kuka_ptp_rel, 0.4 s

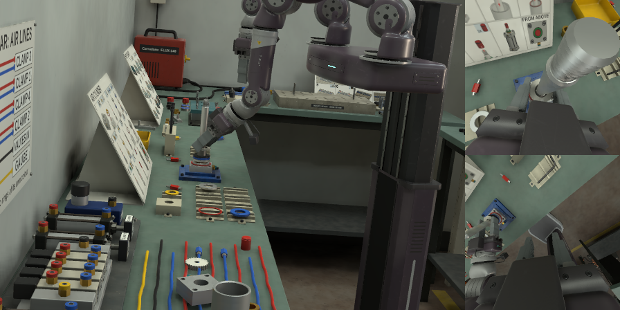R joints 21 10 30 130 0 9 20, 281 -274 272, 0 0 -100, -66 -75 0, 40. L joints -40 60 38 79 0 -40 0, 439 -125 95, 53 -43 -73, -64 -77 0, 47. Torso joints 931. Base. Camera 929 1860 543, -27 -93 -22, -96 26 9

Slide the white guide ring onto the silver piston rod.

L: PTP_REL {A1 0.05, A2 2.48, A3 -0.22, A4 -2.00, A5 -0.13, A6 -0.22, A7 0.06}
L: GRIP(36.8)
